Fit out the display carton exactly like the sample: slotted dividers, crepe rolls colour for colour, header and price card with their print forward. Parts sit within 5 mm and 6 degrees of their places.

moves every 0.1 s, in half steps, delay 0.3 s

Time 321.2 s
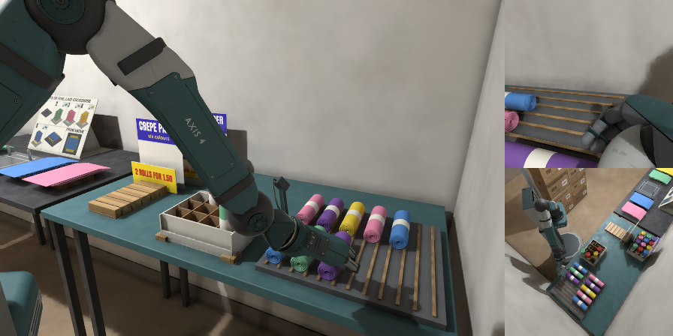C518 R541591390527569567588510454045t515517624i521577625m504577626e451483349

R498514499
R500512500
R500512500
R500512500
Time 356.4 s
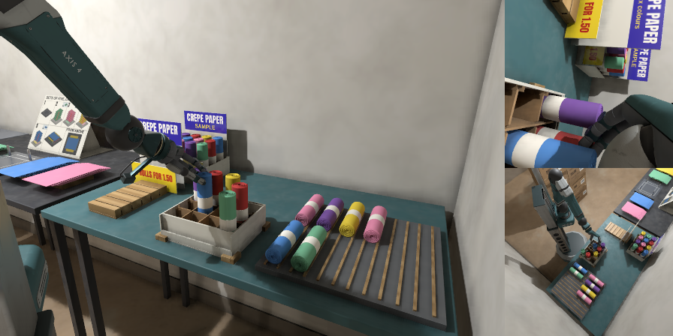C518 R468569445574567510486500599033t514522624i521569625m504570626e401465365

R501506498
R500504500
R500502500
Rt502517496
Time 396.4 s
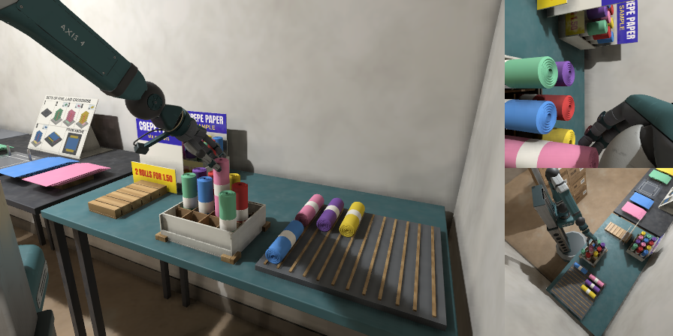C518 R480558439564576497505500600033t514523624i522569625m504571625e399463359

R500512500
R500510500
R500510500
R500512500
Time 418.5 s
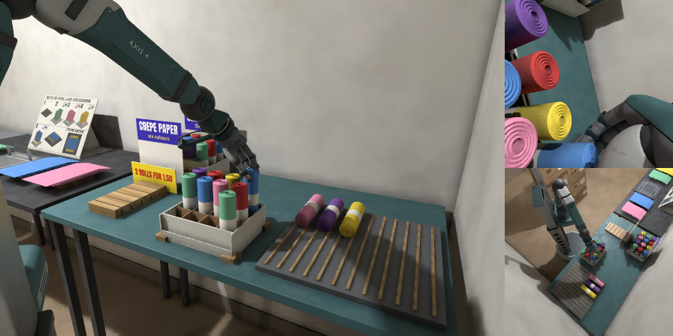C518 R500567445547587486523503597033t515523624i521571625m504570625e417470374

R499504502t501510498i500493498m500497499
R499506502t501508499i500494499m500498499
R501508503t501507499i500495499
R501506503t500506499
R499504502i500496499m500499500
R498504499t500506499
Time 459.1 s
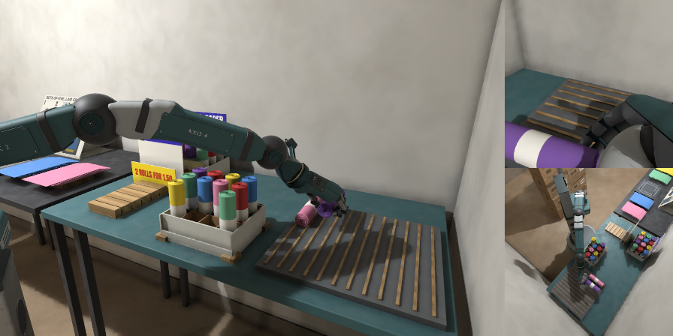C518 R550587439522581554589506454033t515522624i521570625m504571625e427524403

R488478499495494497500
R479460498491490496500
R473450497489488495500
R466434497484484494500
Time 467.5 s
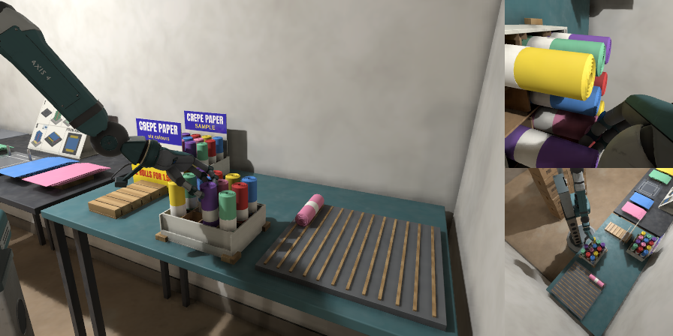C518 R474570427573562470541495591034t516521624i521570625m504571626e374467396

Ri500498500
R500500500t500504500
Rt500502500i500499500m500499500
Rt500499500i500501500m500501500
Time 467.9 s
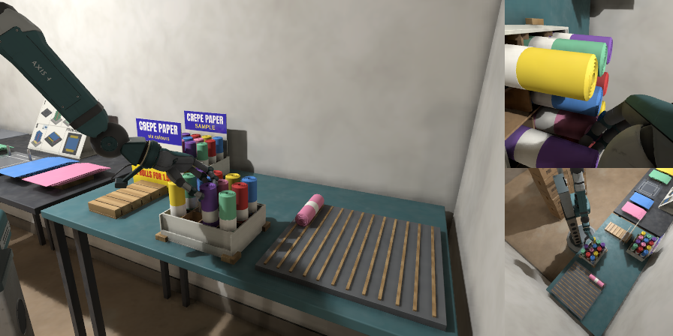C518 R474570427573562470541495591035t516521624i521570625m504571625e374467396

Rt500497500i500503500m500503500
Rt500496500i500504500m500504500
hold
Rt500499500m500503500
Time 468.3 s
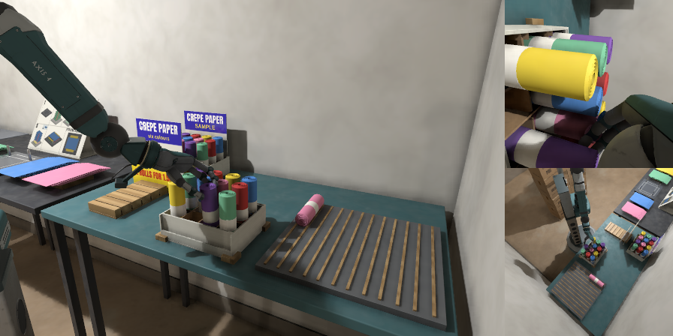C518 R474570427573562470541495591036t516520625i521571625m504571625e374467396

Ri500501500
hold
R500494500
R500486500
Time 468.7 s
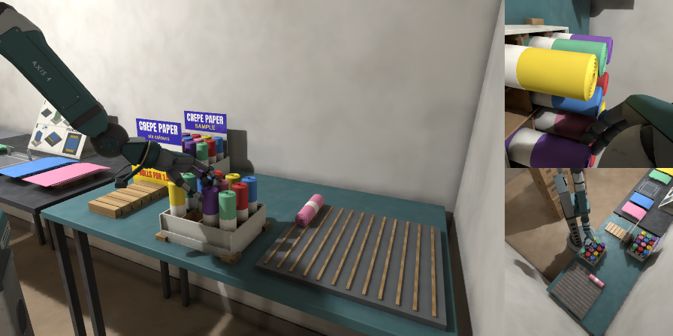C518 R474570427573562470541495591043t516517625i522575625m504576625e374467396

R500476500i500501500
R498468499m501500500
R498466499
R498466499
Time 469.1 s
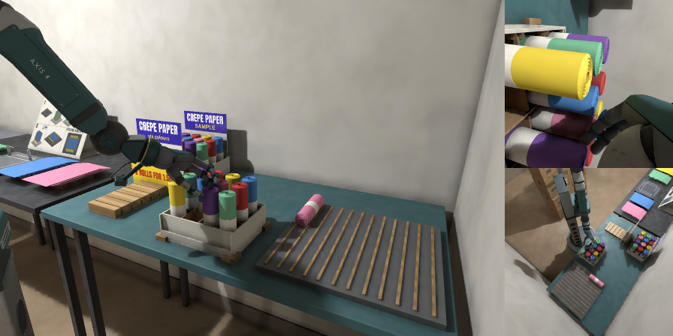C518 R474568427573561470541495591044t516517625i522575625m503576625e373467395

R500478500
hold
hold
hold
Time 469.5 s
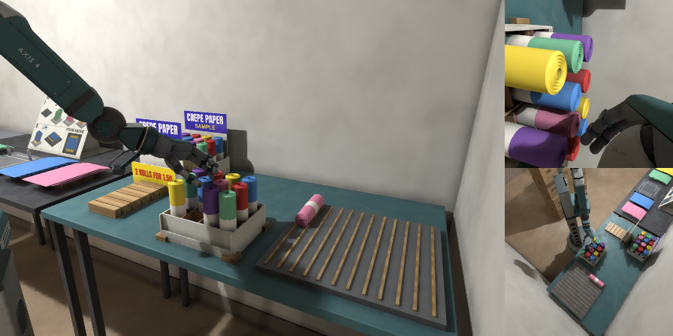C518 R474561427573561470541494591044t516517625i522576625m504576625e367465393

R509498501505504503500
R517494504513508506500
R526490508519512511500
R531488511523516515500
R536486512526518515500
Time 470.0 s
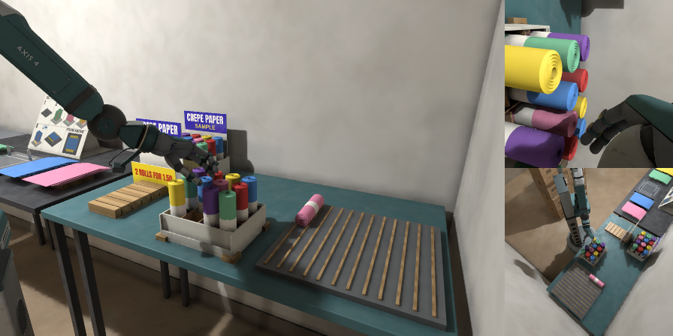C518 R474561427572563470542494590044t516517625i522576625m504576625e367465393

R537486510526520515500
R535488509528520516500
R537488510528520516500
R537490510526520515500
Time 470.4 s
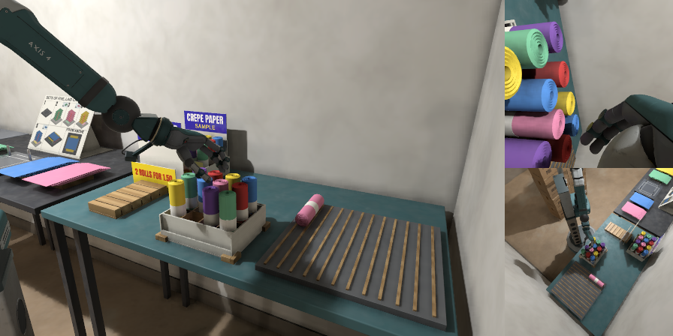C518 R480559429563573474553484583044t516517625i522576625m504576625e370466394

R537490510526520515500
R537490510526522515500
R537490510527522513500t499499500i500501500m500501500
R538492508527522513500
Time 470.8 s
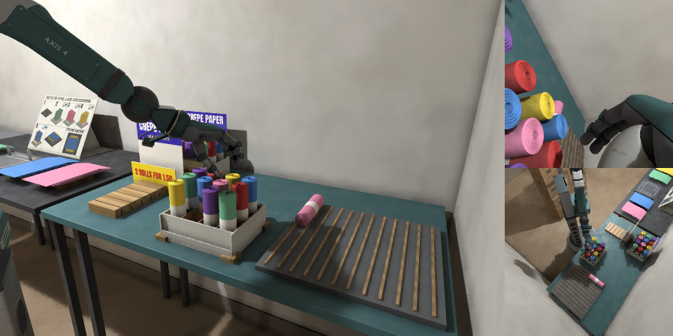C518 R487557431550584481567476570044t516517625i522576625m504576625e375468395

R538492508526522515500
R538494508524522514500
R538498508524522514500
R538500508524524514500
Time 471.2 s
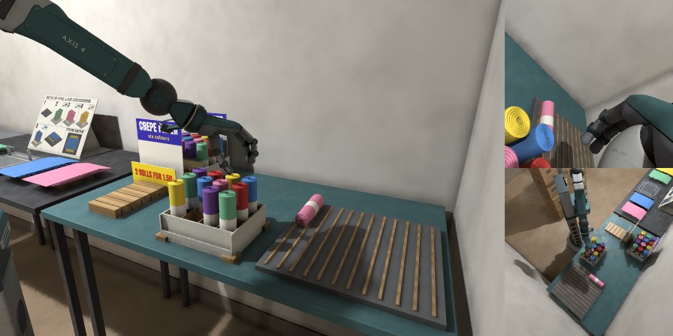C518 R495555433538592491580472553045t515517625i522577625m504577625e381470396

R538502508524524514500
R538504508526524512500
R538506508526524512500
R538508508524524514500
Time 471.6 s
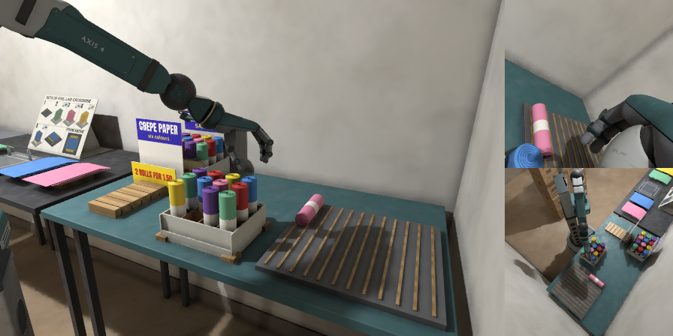C518 R502555436527596503590474534046t515516625i522577625m504577625e387473398

R539510509524524514500
R541514510523524513500
R542518509523524513500
R539520509523526513500
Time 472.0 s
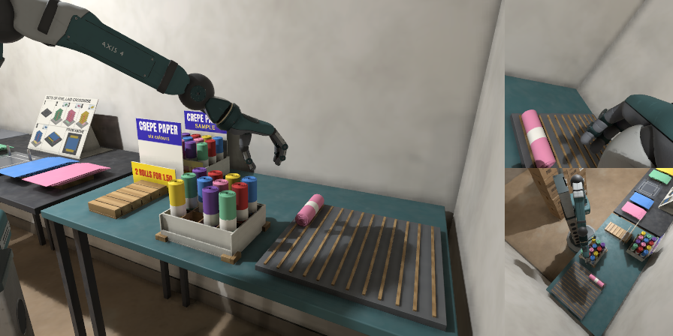C518 R510556438519597517597479513046t515516625i522577625m504577625e394478399

R539522509523526513500
R542524509523526513500
R544528510523526513500
R542530509523526513500
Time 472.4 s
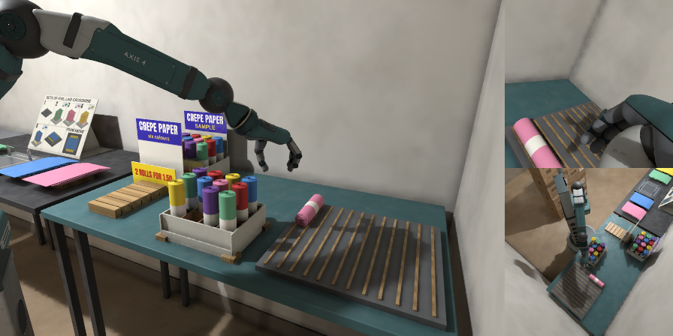C518 R518559441513594530599489492046t515516625i522577625m504577625e403485401

R542530509523526513500
R542536509522526514500
R541544510520526513500
R532552509516520508500
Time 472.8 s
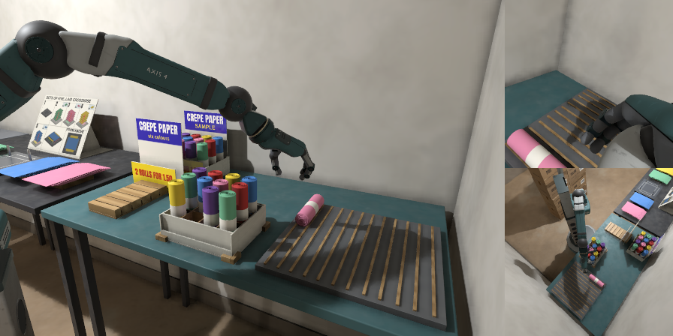C518 R527565444511590543596502473046t515516625i522577625m504577625e411494403

R523556506511514505500
R513560502506508502500
R507562500
R501554498
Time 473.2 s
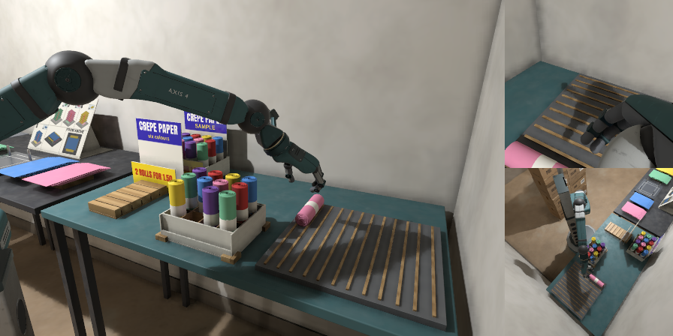C518 R535574446511584553589515457046t515516625i522577625m504577625e419506405

R499538497500500500500
R501518498
hold
hold
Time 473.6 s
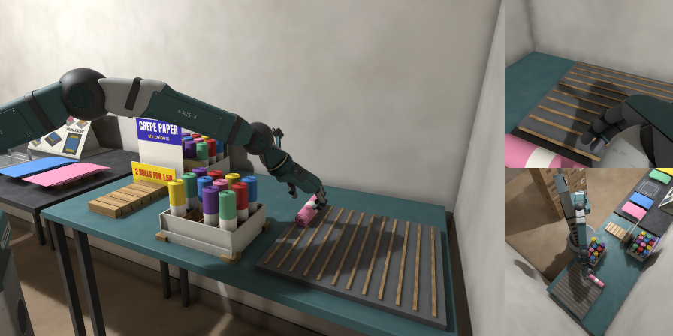C518 R537586447512583555587518455046t515516625i522577625m504577625e423513406

R498500499
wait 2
R500504500
R498510499
R497512498
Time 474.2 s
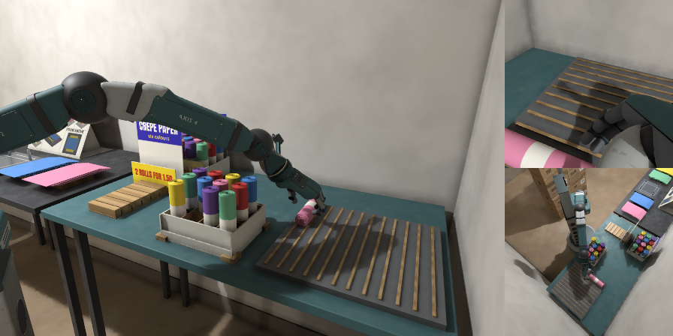C518 R537588446512583555587518455046t515516625i522577625m504577625e423514406

R498512499
R500512500
R500512500
R500512500
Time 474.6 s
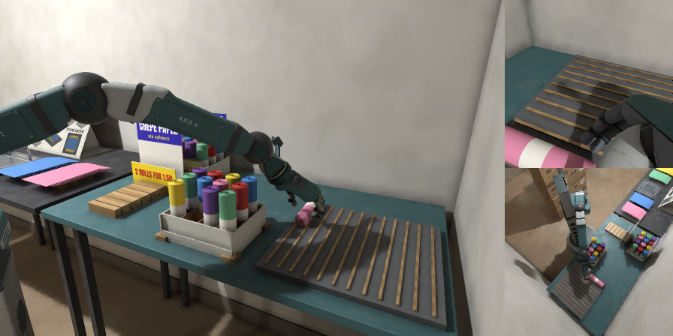C518 R537590446512583555587518455046t515516625i522577625m504577625e423514406

R500512500
R500512500
R498510499
R498512499
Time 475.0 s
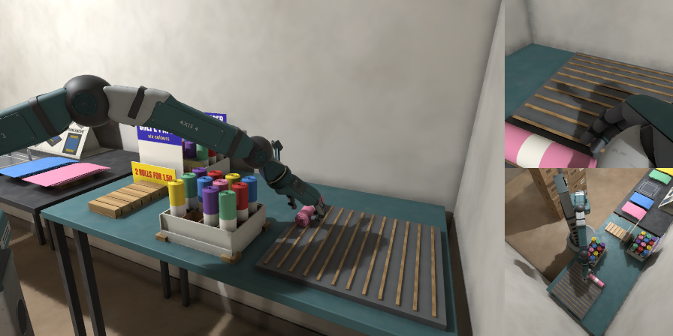C518 R537593446512583555587518455046t515516625i522577625m504577625e424515406

R500512500
R500512500
R498512499
R498510499
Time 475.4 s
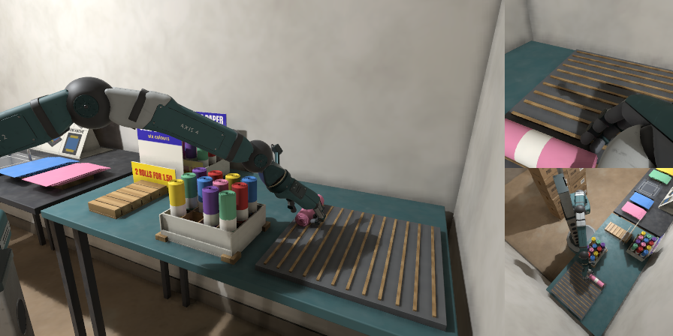C518 R537596446512583555587517455046t515516625i522577625m504577625e424516406

hold
hold
R500500500
hold
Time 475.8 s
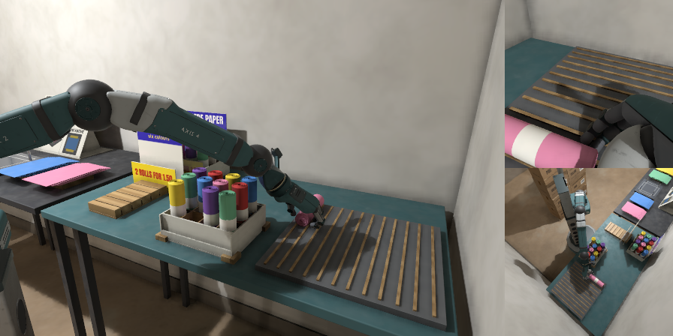C518 R537598446512583555587518455046t515516625i522577625m504577625e425517407

Rt500506500i499495500m500495500
hold
Ri500495500m500495500
Rt500501500i500495500m500495500
Rt500505499i500497499m500499499
Rt501512498i500494499m500497499
Rt502520495i500490497m500496498
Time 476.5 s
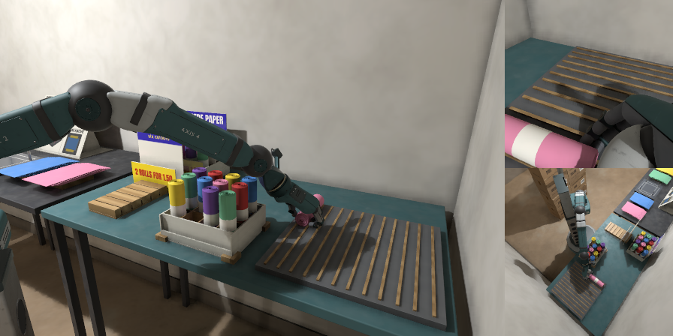C518 R537598446512583555587517455037t515521625i521573625m504573625e425518407

hold
Rt502519495i499488497m500493498
hold
hold
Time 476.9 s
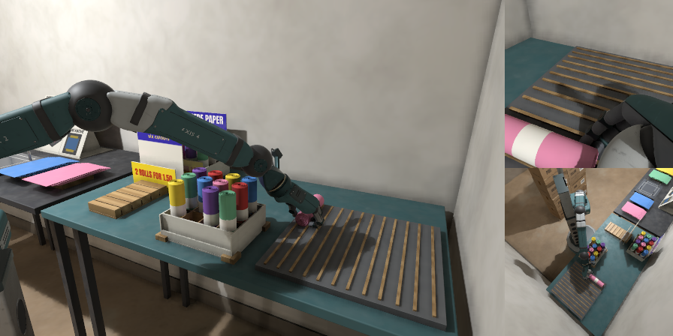C518 R537598446512583555587517455034t515522624i521572625m504572625e425518407

R500492500
R500486500
R500478500
R500474500
R500470500
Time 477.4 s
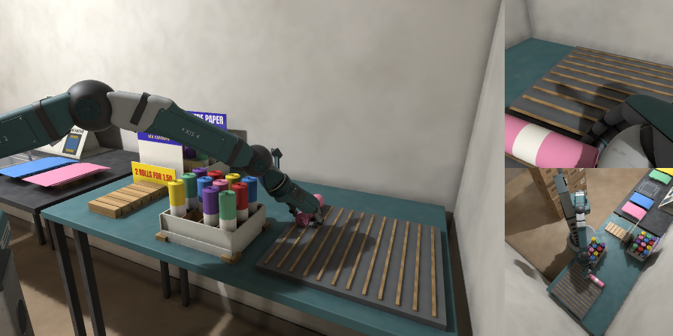C518 R537598446512583555587517455034t515523624i521572625m504572625e424517407

R500470500
R500470500
R500474500
R500482500
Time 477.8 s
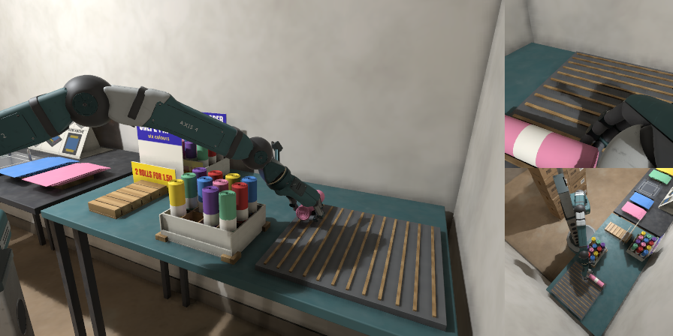C518 R537592446512583555587518455034t515523624i521572625m504572625e424515406

hold
hold
hold
R496490499498498499500t501518496
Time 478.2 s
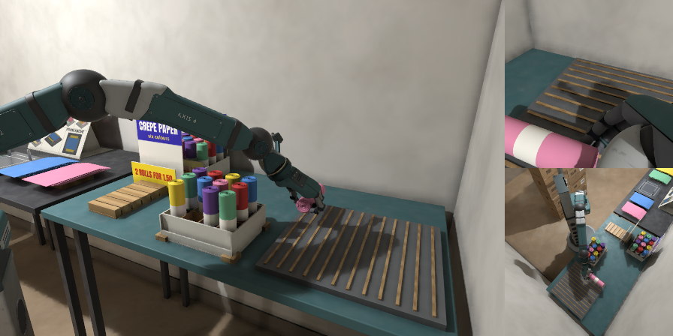C518 R537587446512583555587517455034t515523624i521572625m504572625e423513406

R489478498497494498500
R483462496493490496500
R479452496490486493500
R472438496487482491500
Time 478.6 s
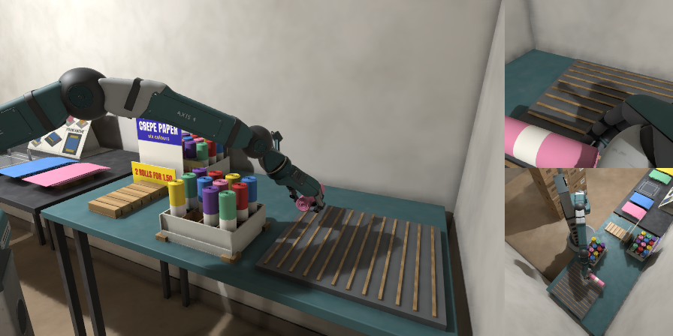C518 R536586446512583555588517456034t515523624i521572625m504572625e422512406

R464424493484480492500
R457412493482476491500
R455410496481474489500
R452414500479474488500
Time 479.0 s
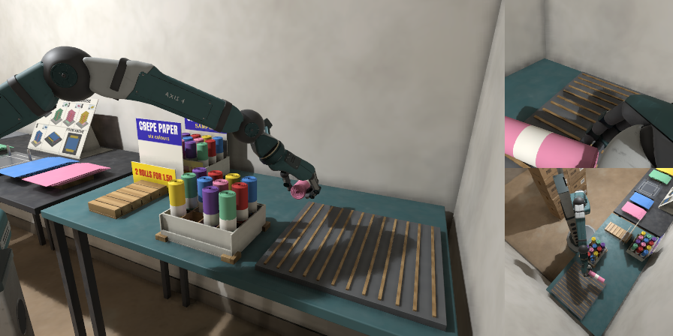C518 R531575445511587549593508464034t515523624i521572625m504572625e417503405

R455422499479474488500
R458432498479474488500
R461440498477474487500
R462448499477474487500
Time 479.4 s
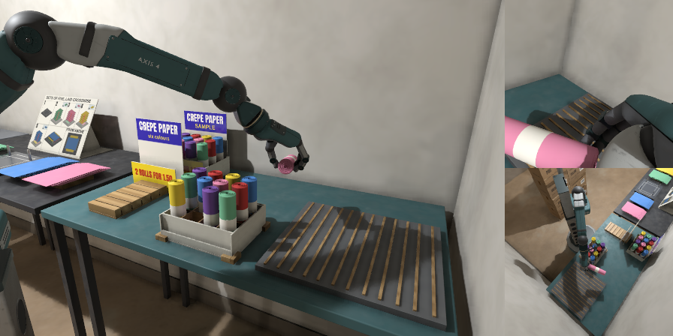C518 R522557443511592538598496481034t515523624i521572625m504572625e407489402

R464454500477474487500
R466460501477474487500
R467464500477476487500
R465468498477476487500
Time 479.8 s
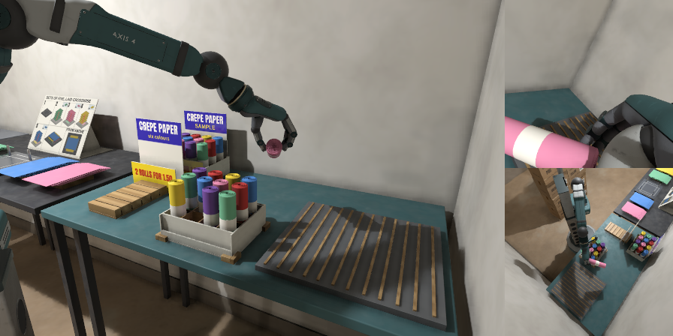C518 R514545442514596525599485502034t515523624i521572625m504572625e397480400

R465472498477476487500
R466476497477476487500
R468478498476476486500
R468478498476476486500
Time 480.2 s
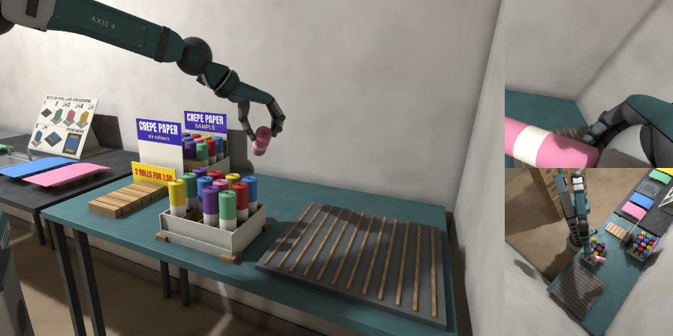C518 R507538441520597512595477523034t515523624i521572625m504572625e389474399

R468480498476476486500
R468484498476476486500
R468486498477478485500
R468484498477478485500
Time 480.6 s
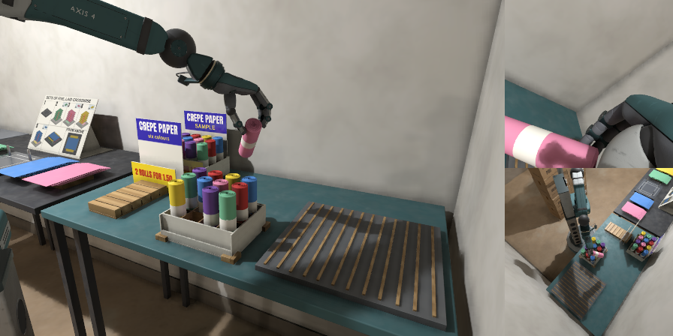C518 R501533439530596499586474543034t515523624i521572625m504572625e381470397

R466484497476478486500
R464486496476478486500
R462488496477478485500
R460490495477478485500
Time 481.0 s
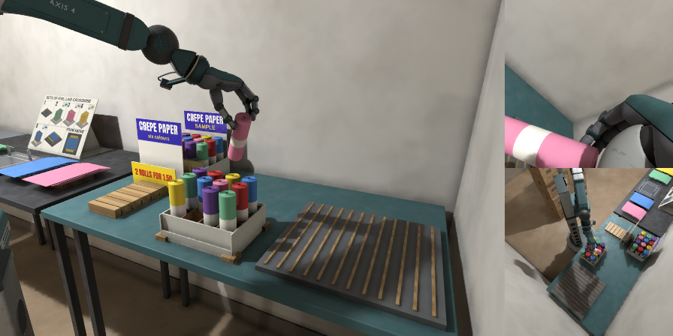C518 R494530438541590488574474561034t515523624i521572625m504572625e373467395

R458490494475478483500
R456492495475478483500
R452494492477480485500
R445496490477480485500
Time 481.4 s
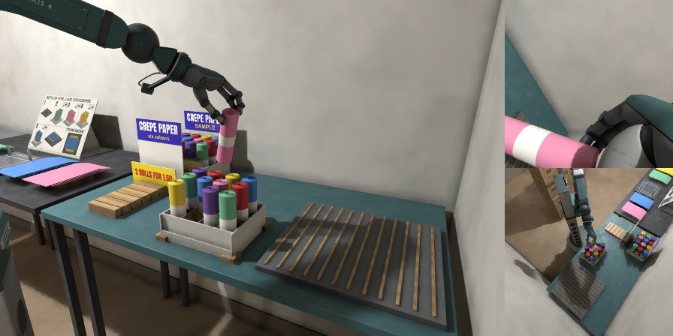C518 R487527437554582481561478577034t515523624i521572625m504572625e365465392

R438500488476480486500
R437504487478482486500
R441510487482484488500
R453518491485488490500
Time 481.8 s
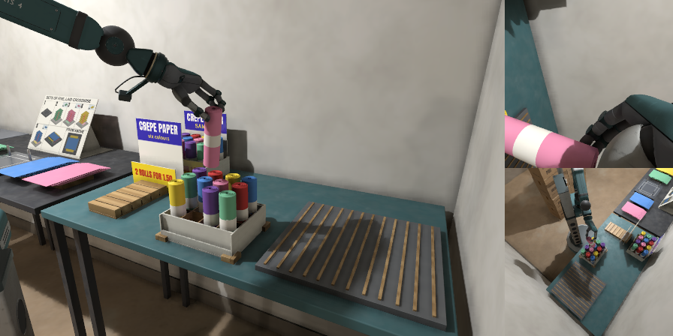C518 R476525435567570476546486588034t515523624i521572625m504572625e354463389

R466526494489490495500
R479536498492494497500
R491546499
R498562499
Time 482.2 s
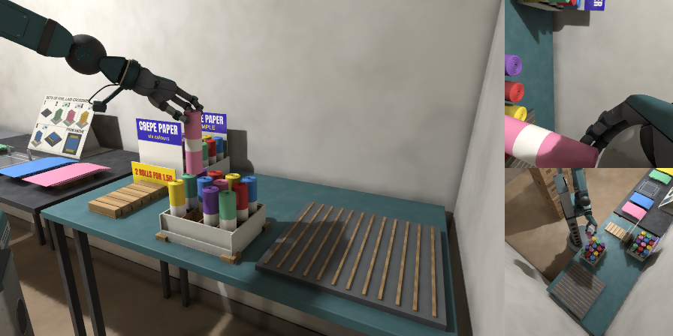C518 R465528433575561475535494593034t515523624i521572625m504572625e344463384

R501574498500500500500t500518496
R500574500
R499564502
R499548502
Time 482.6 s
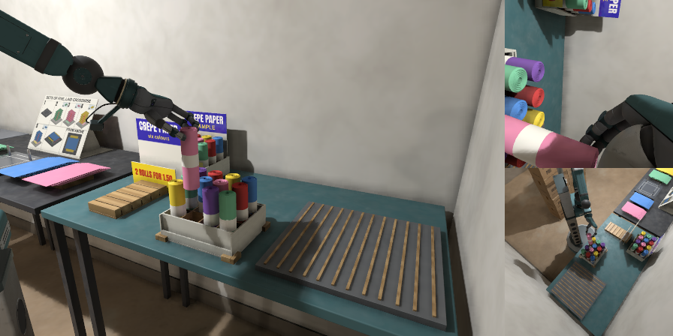C518 R464539432576560475533496594034t515523624i521572625m504572625e345462385

R499534502
R502518501
hold
R500500500
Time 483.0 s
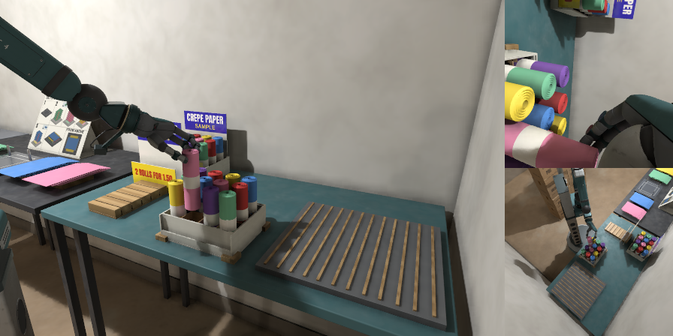C518 R463551432576560475533496594034t514523624i521571625m504572625e353463388

hold
hold
hold
R499498502
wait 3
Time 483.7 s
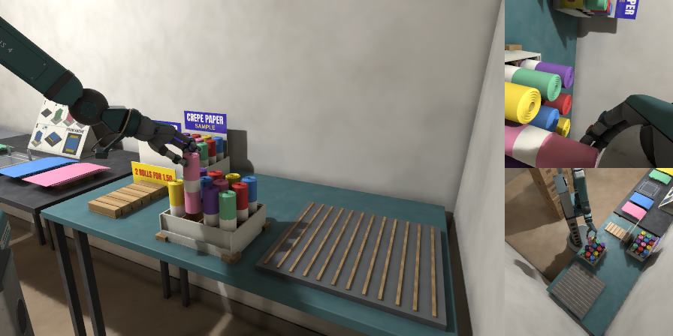C518 R464553432576560475533496594034t514523624i521571625m504572625e355463389

R497502501501500498500
R494506501501498496500t502518496m500494499
R493508500
R496510499499498497500
R498510499
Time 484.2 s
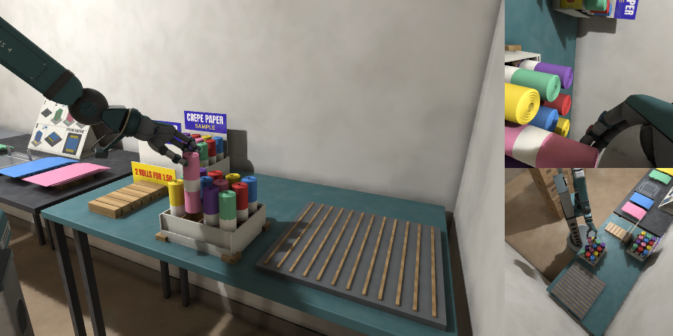C518 R463552433577559476533496594034t514523624i521571625m504572625e354463389

R498514499
R498512499
R498512499501500498500
R500512500
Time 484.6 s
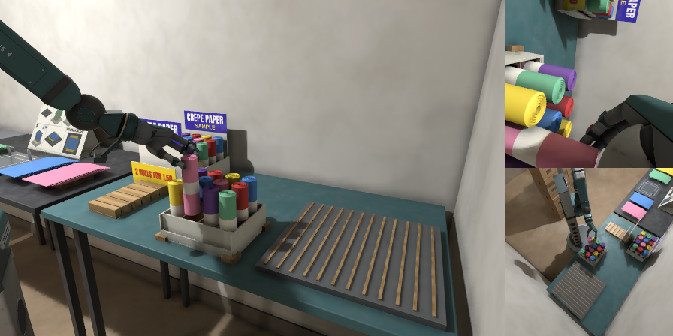C518 R462554433578558476532495595034t514523624i521571625m504572625e355463389

R500512500
R500512500
R500512500
R500512500
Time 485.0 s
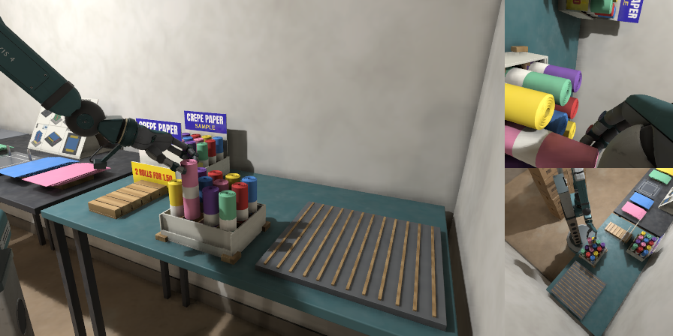C518 R462557433579557476532495595034t514523624i521571625m504572625e357463390

R500512500
R498512499
R498512499
R500512500
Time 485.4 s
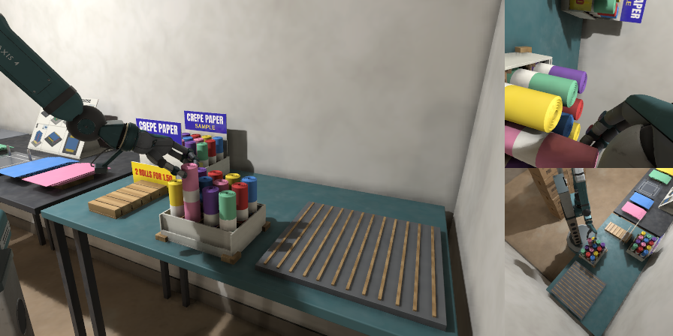C518 R462560433579557476532495595034t514523624i521571625m504572625e359463391

R500512500
R500510500
R500510500
R499512502
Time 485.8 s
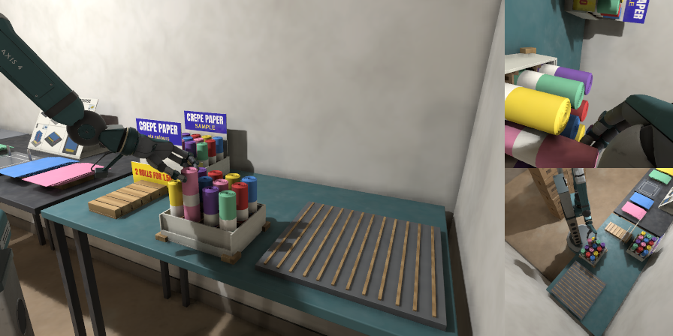C518 R462562432579557476532495595034t514523624i521571625m504572625e361464392

R499512502
R500512500
R500512500
R500512500
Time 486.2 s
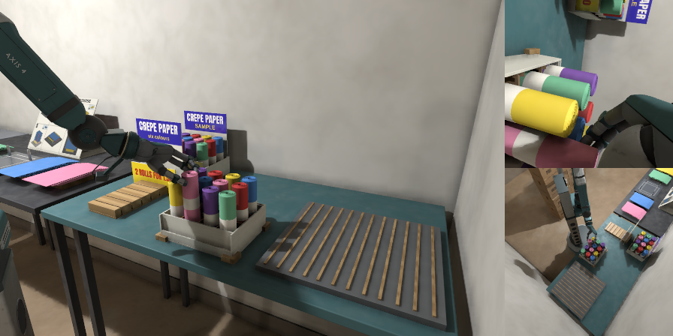C518 R462565433579557476532495595034t514523624i521571625m504572625e364464393

R500510500
hold
hold
hold
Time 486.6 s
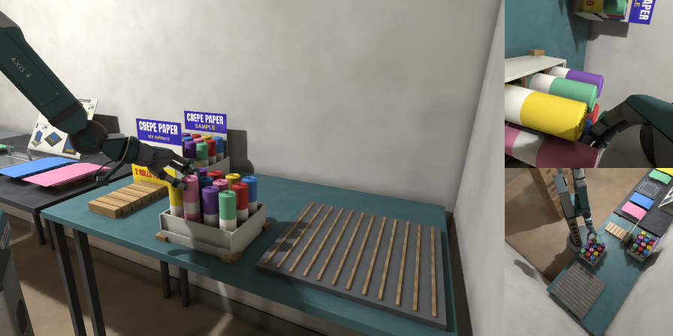C518 R462567433579557477532495595034t514523624i521571625m504572625e366465394

R501502498t502514497i500491499m500495499
R501504498t502511498i500493499m500496499
R503506499t502509498i500494499m500497499
R500508500t501507499i500495499
R500506500
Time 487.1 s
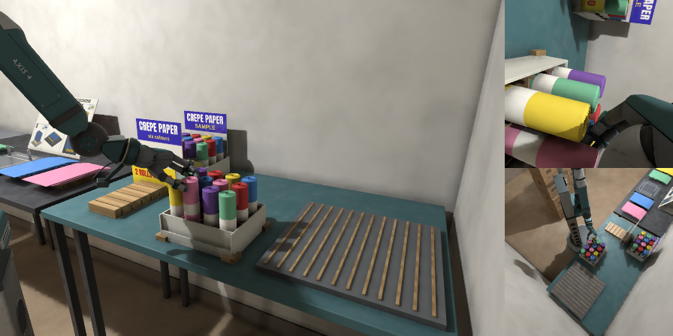C518 R462568432579557476532495595034t515523624i521572625m504572625e367465395

R500504500t500506499i500496499m500498499
Rt500506499
R500502500
Rt500505499i500497500
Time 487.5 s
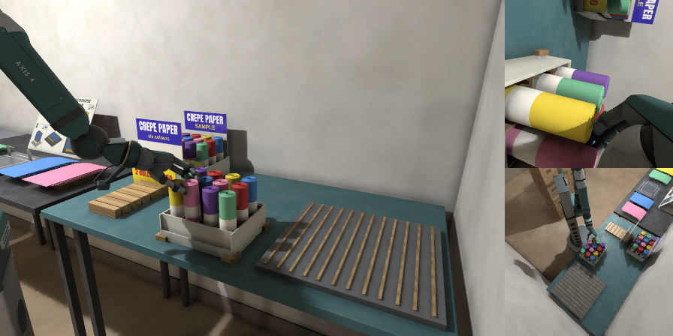C518 R462570432579557476532495595035t516522625i521572625m504572625e368466395

hold
Rm500499500
Rt500502500i500498500
Rt500499500i500500499m500501500
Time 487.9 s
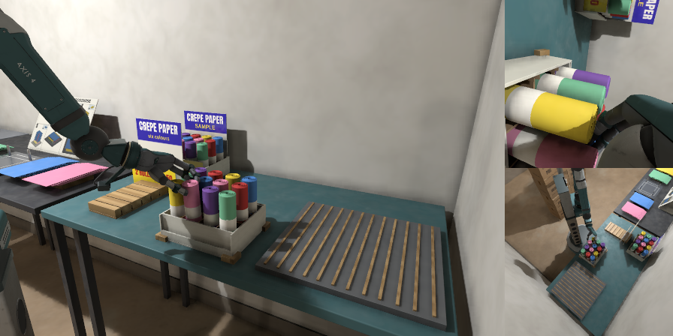C518 R462570432579557476532495595035t515522625i521572625m504572625e369466396

Rt500498500i500502500m500502500
Rt500496500i500504500m500504500
Rt500497500
Ri500502500m500502500
